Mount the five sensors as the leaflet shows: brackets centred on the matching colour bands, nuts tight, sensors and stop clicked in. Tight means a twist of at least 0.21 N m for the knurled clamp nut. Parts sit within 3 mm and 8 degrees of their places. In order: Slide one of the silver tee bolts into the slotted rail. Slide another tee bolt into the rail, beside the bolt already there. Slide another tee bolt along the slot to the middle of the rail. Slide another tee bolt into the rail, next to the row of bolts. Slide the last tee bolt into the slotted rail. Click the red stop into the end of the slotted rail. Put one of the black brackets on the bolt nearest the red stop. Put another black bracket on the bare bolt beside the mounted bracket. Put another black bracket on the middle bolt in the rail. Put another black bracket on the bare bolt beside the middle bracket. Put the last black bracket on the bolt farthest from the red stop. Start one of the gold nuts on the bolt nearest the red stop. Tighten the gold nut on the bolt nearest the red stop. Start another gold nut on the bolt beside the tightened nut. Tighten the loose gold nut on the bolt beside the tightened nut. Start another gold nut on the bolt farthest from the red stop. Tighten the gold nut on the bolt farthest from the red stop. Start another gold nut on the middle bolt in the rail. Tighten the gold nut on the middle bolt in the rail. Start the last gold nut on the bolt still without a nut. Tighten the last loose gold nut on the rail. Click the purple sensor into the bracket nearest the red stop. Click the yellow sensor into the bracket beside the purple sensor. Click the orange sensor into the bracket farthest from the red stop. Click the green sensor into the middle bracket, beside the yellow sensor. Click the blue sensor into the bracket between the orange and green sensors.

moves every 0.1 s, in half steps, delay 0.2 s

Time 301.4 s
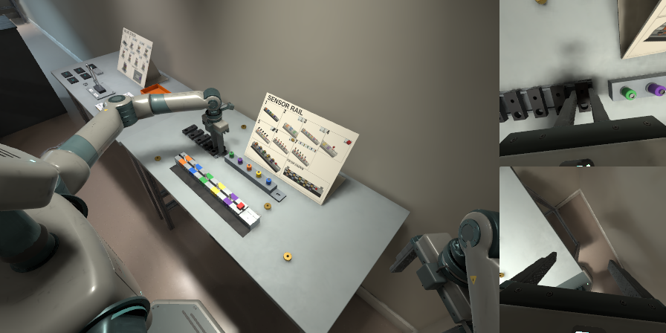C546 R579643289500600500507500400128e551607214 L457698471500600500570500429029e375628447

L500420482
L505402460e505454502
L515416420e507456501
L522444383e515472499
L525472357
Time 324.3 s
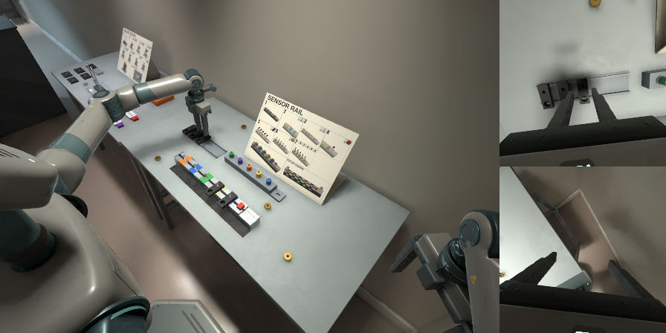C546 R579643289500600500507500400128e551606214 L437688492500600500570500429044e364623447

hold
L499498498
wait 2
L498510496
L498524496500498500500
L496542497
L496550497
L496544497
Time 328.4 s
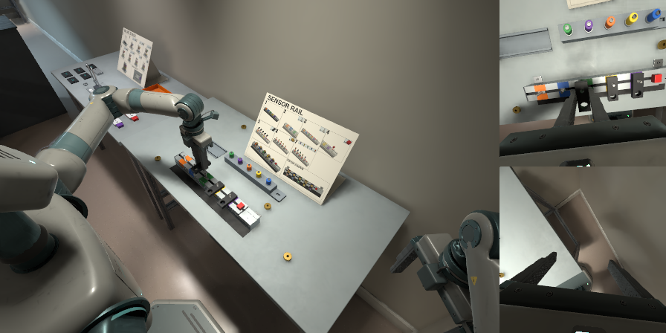C546 R579643289500600500507500400128e551607214 L448678419500600501571501429029e369621448

L497504499
hold
hold
hold
hold
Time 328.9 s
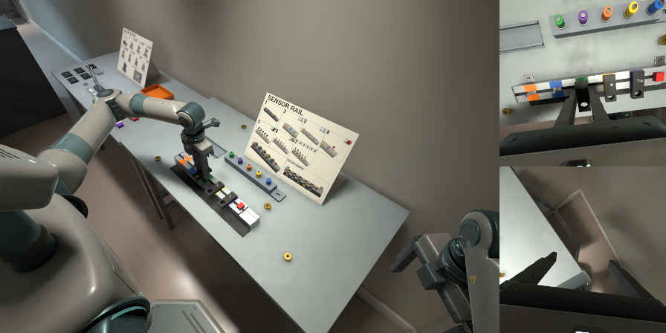C546 R579643289500600500507500400128e551607214 L448681418500600500571500429029e369622448

hold
L497500499
L497502499
L498504501
L498506501
L498508501
L497510499
L497510499
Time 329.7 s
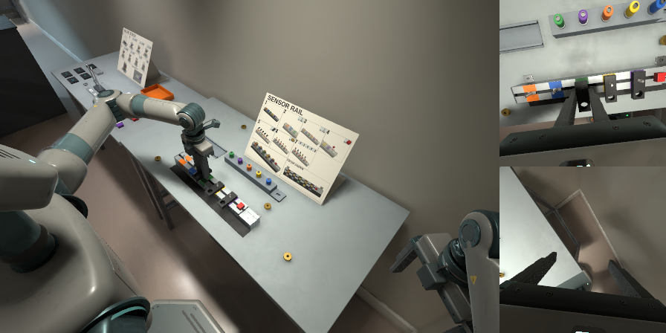C546 R579643289500600500507500400128e551607214 L448682418500600500571500429029e369623448

L497498499
hold
hold
hold
hold
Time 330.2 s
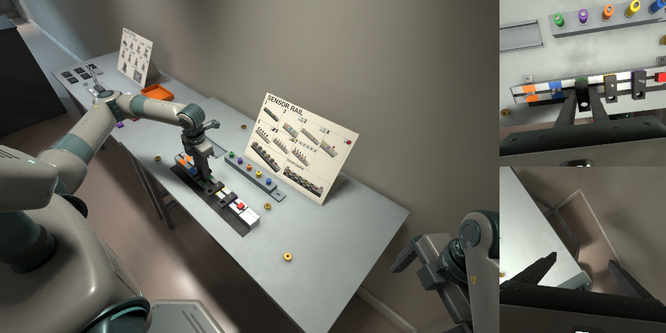C546 R579643289500600500507500400128e551607214 L448683418500600500571500429029e369623448

hold
L497500499
L497502499
hold
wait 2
L498492501
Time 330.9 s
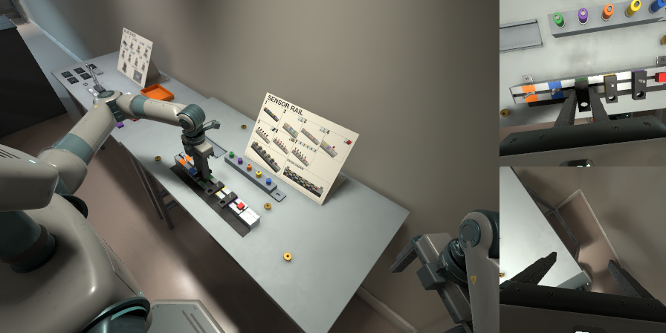C546 R579643289500600500507500400128e551607214 L448683418500600500571500429029e369623448

L498486501
hold
hold
hold
hold
hold
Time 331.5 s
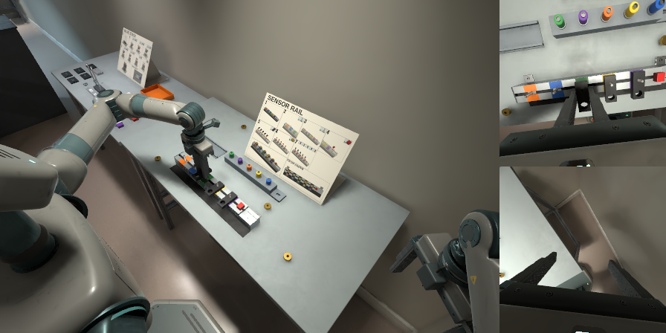C546 R579643289500600500507500400128e551607214 L448681418500600500571500429029e369622448

hold
L497498499
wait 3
L497498499
L496500497
L496504497
L496508500
L497510499
L497510499
L497510499
L497512499
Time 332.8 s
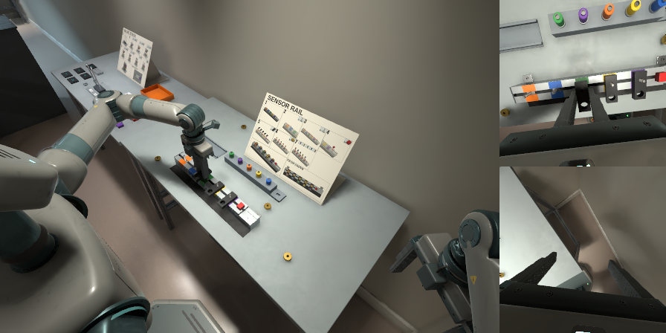C546 R579643289500600500507500400128e551607214 L448684418500600500571500429029e368623448

L498512501
L500514500
L499512498
L499512498
L497510499
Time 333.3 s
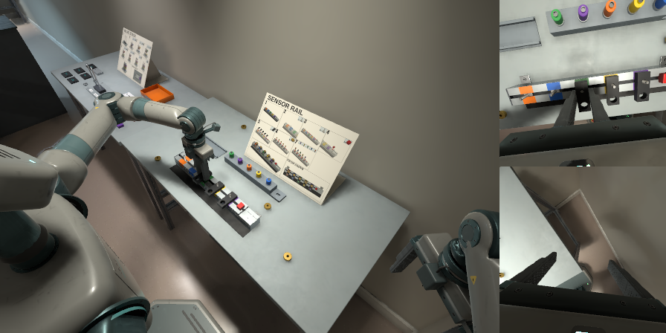C546 R579643289500600500507500400128e551607214 L448687418500600500571500429029e368625447

L497508499
L497506499
L499506498
L499506498
L497506499
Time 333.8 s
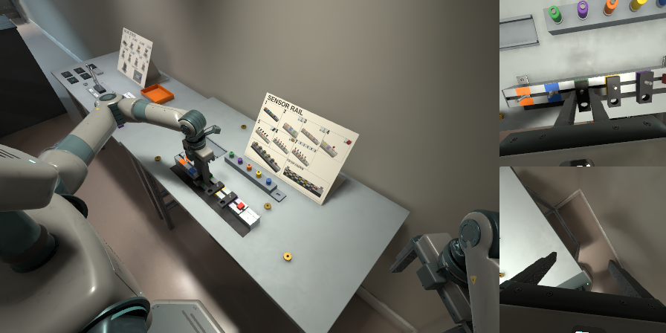C546 R579643289500600500507500400128e551607214 L448689418500600500571500429029e368626447

L497506499
L497508499
L497498499
hold
hold
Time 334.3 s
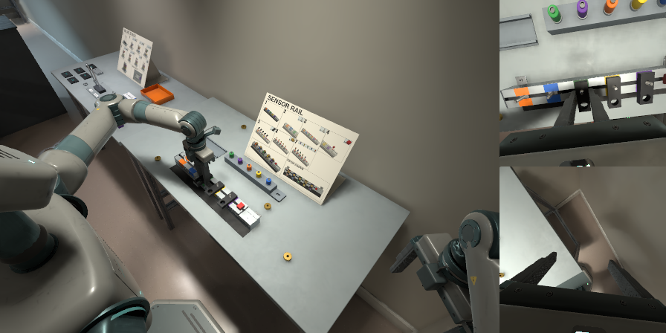C546 R579643289500600500507500400128e551607214 L448689418500600500571500429029e368627447

hold
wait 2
L498500501500500500515
hold
hold
L497498499
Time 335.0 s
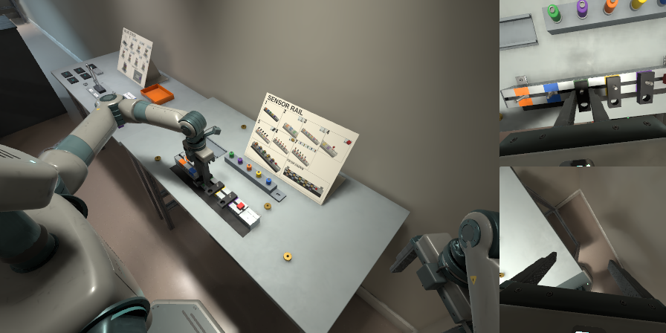C546 R579643289500600500507500400128e551607214 L448689418500600500571500429045e369627447

L497496499
L497482499
L496462502
L492438521
L486424549
L478444588
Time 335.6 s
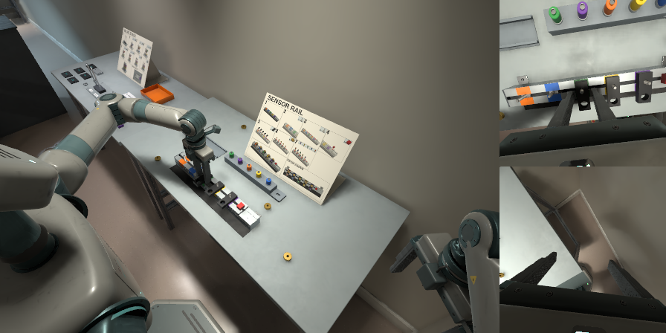C546 R579643289500600500507500400128e551607214 L448685418500600500571500429044e368624448

L469478621
L461508642
L458518650e449506495
L458520650502502499500e465502497
L460518649e474500497
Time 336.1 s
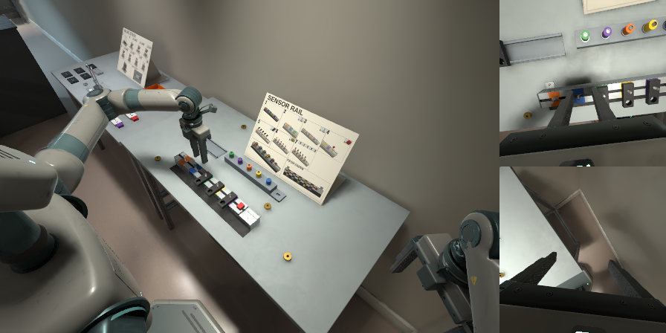C546 R579643289500600500507500400128e551606214 L442678441500600499571500429044e357622447

L462516649
L461516651
L461518651
L463518650
L468516637
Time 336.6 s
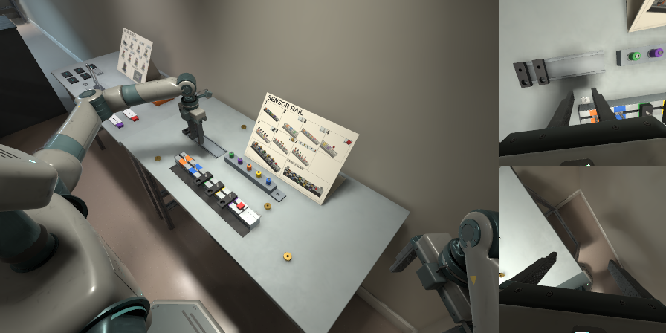C546 R579643289500600500507500400128e551607214 L434682475500600499570499429044e354622447

L473518617
L481518577
L489516538
L496512511
hold
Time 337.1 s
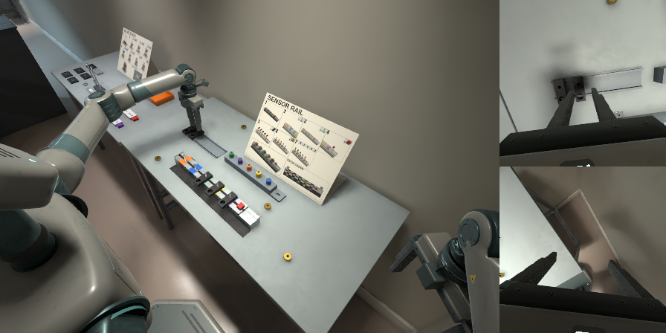C546 R579643289500600500507500400128e551607214 L428686501500600499570499429044e362624447

hold
hold
hold
L499510498e507498501
L498524496500498500500
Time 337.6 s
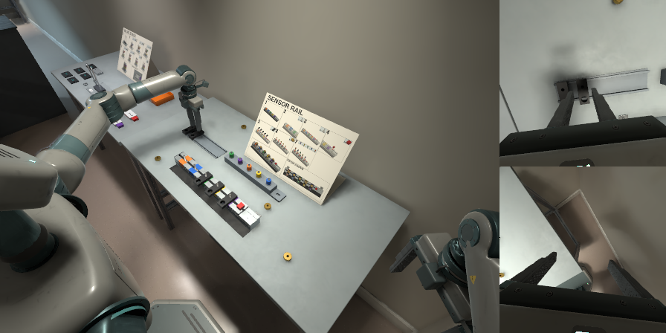C546 R579643289500600500507500400128e551607214 L428688502500600500570500429044e362624447

L496540497
L496550497
L497544499
L499528498
L499512498
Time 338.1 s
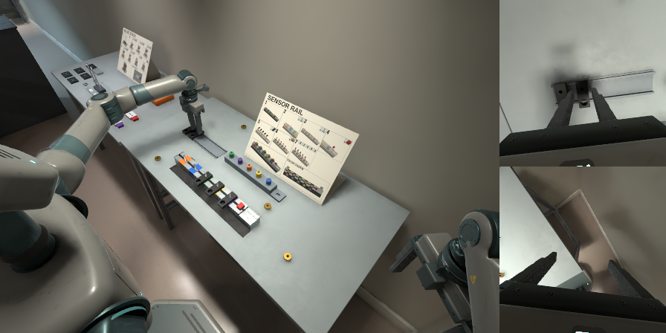C546 R579643289500600500507500400128e551607214 L428695502500600500571500429044e362627447

hold
hold
L497498499500500500460
L497498499500500500460
L497498499500500500470
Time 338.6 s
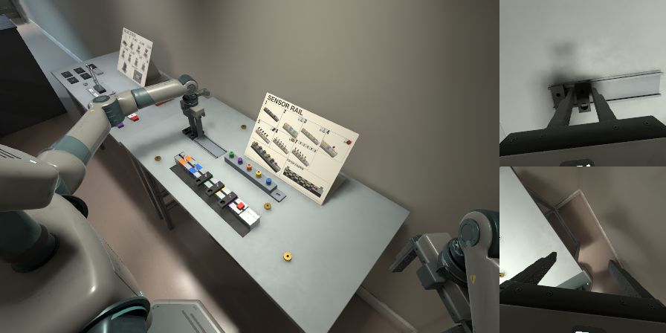C546 R579643289500600500507500400128e551607214 L428698502500600500571500429043e362628447

L499498498
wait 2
L498478496
L499458489
L503438454
L508434414
L510440376
